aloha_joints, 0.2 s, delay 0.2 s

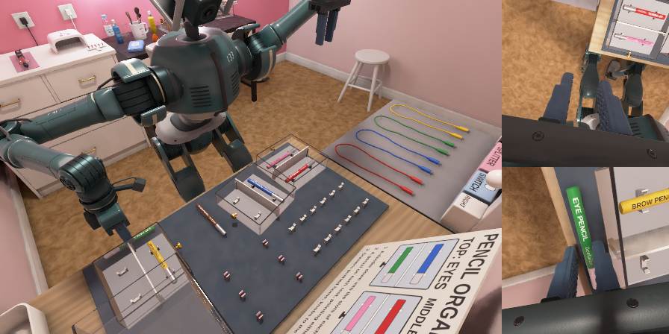R joints 111 107 -109 131 -97 88 -65, 292 -423 36, 14 1 -99, 99 0 14, 18. L joints 147 50 -101 102 -46 114 -122, 323 235 355, 0 0 -100, 0 -100 0, 28. Torso joints 254. Base. Camera 761 -393 599, -56 45 -70, 65 76 -3
[2.565, 0.877, -1.754, 1.775, -0.798, 1.995, -2.127, 0.26, 1.944, 1.875, -1.902, 2.288, -1.689, 1.535, -1.141, 0.16, 0.254, 0.000, 0.000, 0.000]

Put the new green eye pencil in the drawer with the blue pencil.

[2.564, 0.877, -1.755, 1.775, -0.799, 1.995, -2.128, 0.26, 1.913, 1.835, -1.928, 2.260, -1.692, 1.522, -1.129, 0.16, 0.254, 0.000, 0.000, 0.000]
